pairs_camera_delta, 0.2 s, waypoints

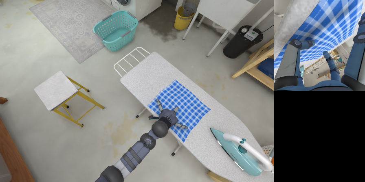R 216 133 746, 46 -13 88, 56 -72 -41, 38, tips 0 -27 146, 115 0 129, 0 28 147, -115 0 129. Base. Camera 1653, 0 -36 -93

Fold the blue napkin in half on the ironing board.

position x=-12 y=+14 z=-3 rotation rx=+0.0 ry=+0.5 rz=-0.2 grip=+3 thumb thumb_x=+0 thumb_y=-3 thumb_z=+1 index index_x=+0 index_y=+0 index_z=+0 middle middle_x=+0 middle_y=+1 middle_z=-1
